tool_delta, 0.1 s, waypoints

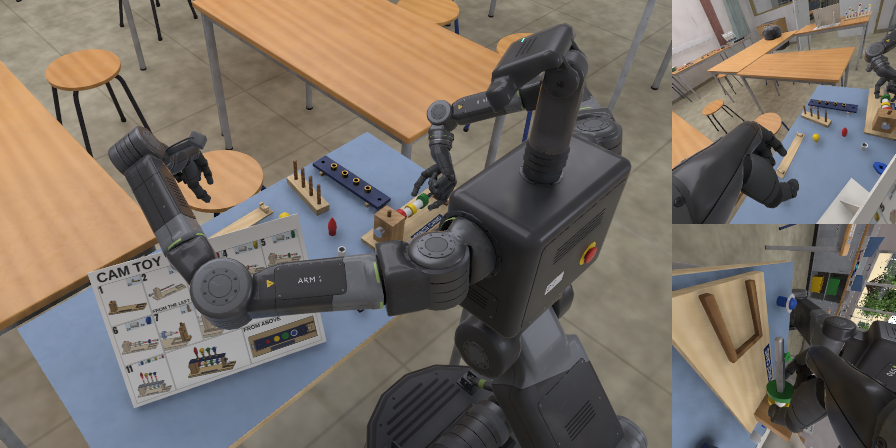R 223 1067 1131, -66 56 -50, 69 18 -71, 26, tips 15 18 124, 15 75 126, 6 43 70, -10 40 62, -21 39 56. L -266 827 912, 34 94 1, 3 0 -100, 23, tips 15 -21 124, 15 -73 125, 6 -43 74, -10 -40 66, -22 -39 60. Base. Camera 1878, 0 72 70, 100 0 0

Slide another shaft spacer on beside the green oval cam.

R498500499499500502501t500499500i500500500m500500504r500500504l501499502 L500500500500500500501t500500500i500500500m500500499r500500500l500500500 B500500500
